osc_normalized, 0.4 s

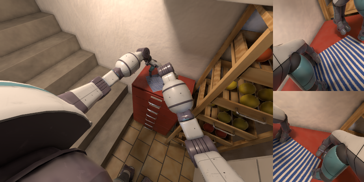R 729 78 180, 6 6 -100, 85 -53 2, 42, tips 21 27 153, 30 89 155, 6 89 154. L 812 222 151, -5 -7 -100, -68 73 -2, 62, tips 22 -17 153, 30 -98 155, 6 -99 154. Camera 93 36 812, 55 29 -78, 47 -88 0

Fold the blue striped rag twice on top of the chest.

[-0.036, 0.054, -0.028, 0.002, 0.001, -0.056, 0.30, 0.000, 0.000, 0.000, 0.000, 0.000, 0.000, 0.000, 0.000, 0.000, -0.001, 0.000, 0.028, 0.000, 0.000, 0.000, -0.07, 0.000, -0.032, 0.002, 0.000, 0.012, 0.000, 0.001, 0.013, 0.001]
